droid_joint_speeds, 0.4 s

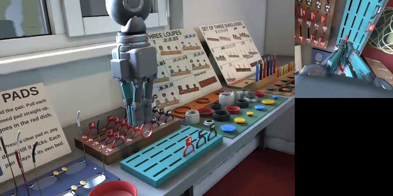R joints 153 2 40 116 -26 -46 -29, 555 81 93, -1 0 -100, -99 10 1, 3. Torso joints 405. Camera 198 463 294, 63 -72 -30, -77 -64 -8

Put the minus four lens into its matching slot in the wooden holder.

[-0.26, -0.01, -0.08, -0.51, -0.03, -0.26, -0.21, 1.00, 0.002]
